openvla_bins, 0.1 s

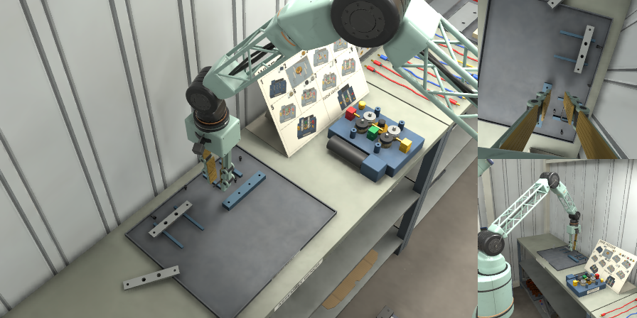R -58 56 1564, 4 65 76, -81 -42 41, 36. Base. Camera 2099, -3 -65 -76

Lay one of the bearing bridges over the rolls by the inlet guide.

110 137 122 128 130 130 53 128 128 128
